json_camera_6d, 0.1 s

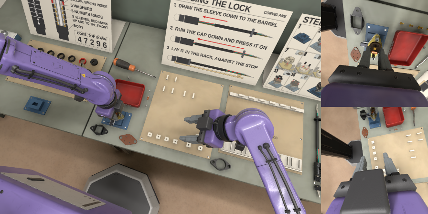R 83 70 627, -61 12 78, 27 -90 35, 51. L -170 23 758, 0 36 93, 28 -90 35, 25. Base. Camera 787, 0 -36 -93
{"right": {"position": [0.083, 0.070, 0.627], "rotation": [-0.740, -0.426, -0.520, 0.273, -0.897, 0.347], "gripper": 0.051}, "left": {"position": [-0.170, 0.023, 0.758], "rotation": [-0.961, -0.259, 0.101, 0.278, -0.895, 0.349], "gripper": 0.025}, "base": [0.000, 0.000, 0.000]}

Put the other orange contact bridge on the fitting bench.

{"right": {"position": [0.083, 0.070, 0.627], "rotation": [-0.740, -0.427, -0.520, 0.273, -0.897, 0.347], "gripper": 0.051}, "left": {"position": [-0.170, 0.023, 0.758], "rotation": [-0.961, -0.259, 0.100, 0.278, -0.895, 0.349], "gripper": 0.000}, "base": [0.000, 0.000, 0.000]}
